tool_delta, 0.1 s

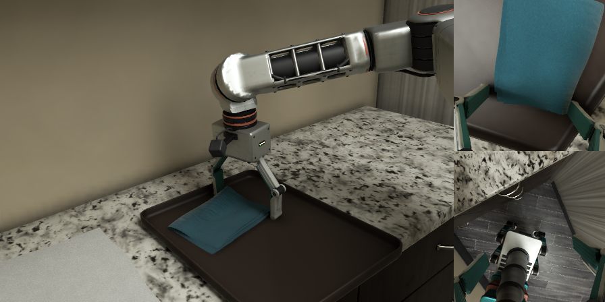R 600 217 680, 0 100 0, 92 0 39, 144. L 16 447 776, 3 100 5, -74 -1 67, 136. Camera 1376, -2 39 92, 100 5 0

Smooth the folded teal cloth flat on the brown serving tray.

R500500500500500500501 L499500490499500500503
